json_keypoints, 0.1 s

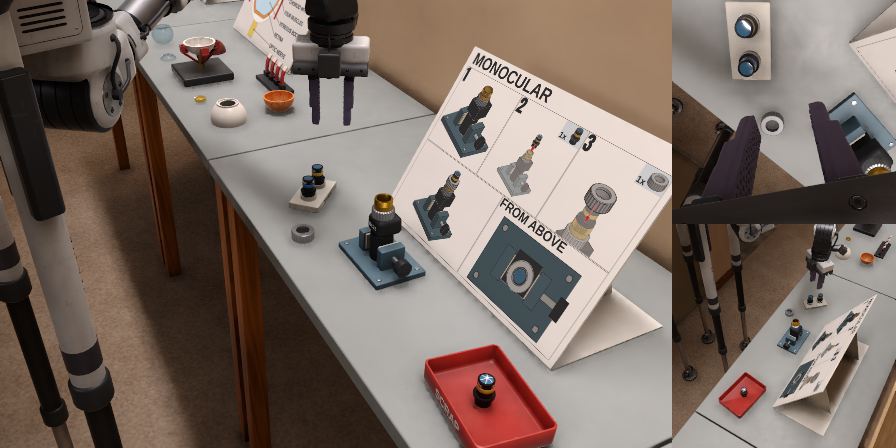R 569 -159 175, 0 -1 -100, 69 -72 0, 37. Base. Camera -81 -909 613, 56 63 -54, 75 -66 1
{"arm": {"points": [568.9, -157.9, 294.5, 548.8, -138.0, 174.4, 588.7, -179.4, 174.6]}, "base": [0.0, 0.0, 0.000]}

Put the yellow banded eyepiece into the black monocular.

{"arm": {"points": [580.3, -127.5, 274.8, 560.0, -106.9, 154.8, 599.9, -148.2, 154.8]}}
